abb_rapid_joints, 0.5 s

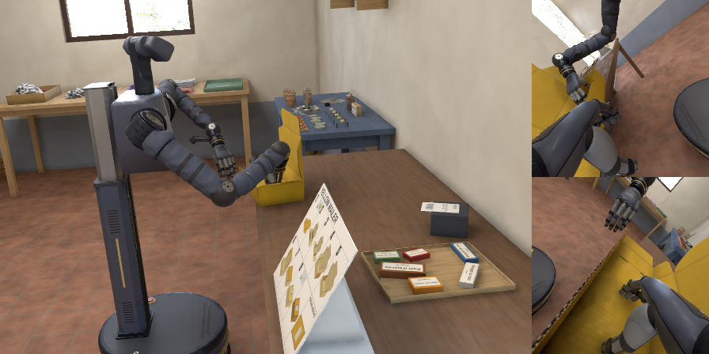R joints 47 16 -51 85 -106 81 129, 491 18 796, 1 1 -100, -19 98 1, 83, tips 15 -3 124, 21 95 126, 4 95 125, -13 97 121, -28 97 106. L joints 31 97 -70 132 122 -24 -77, 294 259 805, 9 -15 -98, -27 95 -17, 72, tips 15 -3 124, 21 -91 125, 4 -91 125, -12 -92 122, -28 -93 108. Torso joints 632. Base. Camera 386 -2010 1517, 4 95 -31, 100 -6 -6
T_ROB_R: MoveAbsJ [46.8,15.8,-50.5,85.5,-105.9,81.4,129.2], vmax, fine, tool0;
T_ROB_R: g_MoveTo 82.8;
T_ROB_R: Set_thumb [14.8,-2.8,124.3];
T_ROB_R: Set_index [21.4,95.3,125.7];
T_ROB_R: Set_middle [4.2,94.9,124.7];
T_ROB_R: Set_ring [-12.6,96.5,121.4];
T_ROB_R: Set_little [-27.6,96.9,106.2];
T_ROB_L: MoveAbsJ [30.7,97.0,-70.3,132.2,121.8,-24.1,-76.6], vmax, fine, tool0;
T_ROB_L: g_MoveTo 72.5;
T_ROB_L: Set_thumb [15.3,-3.4,124.2];
T_ROB_L: Set_index [21.4,-91.0,125.0];
T_ROB_L: Set_middle [4.2,-90.8,125.4];
T_ROB_L: Set_ring [-12.4,-91.6,122.0];
T_ROB_L: Set_little [-27.7,-92.8,107.9];
Set_torso [631.5];
Set_base [0.0,0.0,0.0];

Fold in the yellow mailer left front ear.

T_ROB_R: MoveAbsJ [46.8,15.6,-51.1,84.8,-106.3,81.6,129.2], vmax, fine, tool0;
T_ROB_R: g_MoveTo 83.5;
T_ROB_R: Set_thumb [15.0,-1.9,124.2];
T_ROB_R: Set_index [21.4,95.4,125.7];
T_ROB_R: Set_middle [4.2,97.4,125.7];
T_ROB_R: Set_ring [-12.5,96.4,121.1];
T_ROB_R: Set_little [-27.5,97.2,105.6];
T_ROB_L: MoveAbsJ [32.8,93.5,-66.0,126.9,118.8,-30.7,-71.0], vmax, fine, tool0;
T_ROB_L: g_MoveTo 72.6;
T_ROB_L: Set_thumb [15.3,-3.3,124.2];
T_ROB_L: Set_middle [4.2,-91.1,124.8];
T_ROB_L: Set_ring [-12.4,-92.2,122.0];
T_ROB_L: Set_little [-26.9,-93.1,107.8];
Set_base [0.1,0.0,0.0];
